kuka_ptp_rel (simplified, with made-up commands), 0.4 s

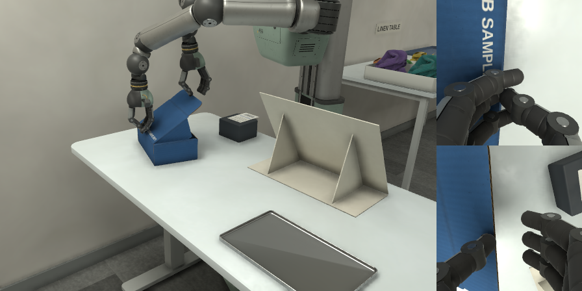R joints 114 16 -114 116 -65 22 2, 398 -44 971, -14 -1 -99, -98 -12 14, 26, tips 0 -23 145, 23 21 147, 0 21 147, -23 21 147. L joints 96 -9 -128 56 -59 25 -16, 611 -28 851, 0 1 -100, 100 6 0, 0, tips 0 -1 142, 23 4 143, 0 -11 149, -23 2 143. Torso joints 744. Base. Camera 822 1363 1361, -32 -87 -38, -94 34 2

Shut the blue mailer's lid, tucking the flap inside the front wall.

R: PTP_REL {A1 -0.02, A2 -0.01, A3 -0.05, A4 -0.14, A5 0.00, A6 0.07, A7 -0.13}
R: GRIP(25.6)
R: SET_thumb({thumb_x 0.0, thumb_y -0.3, thumb_z -1.1})
L: PTP_REL {A1 -0.61, A2 -0.28, A3 -0.37, A4 -0.79, A5 0.27, A6 0.06, A7 -0.25}
L: SET_thumb({thumb_x 0.0, thumb_y -1.3, thumb_z 0.3})
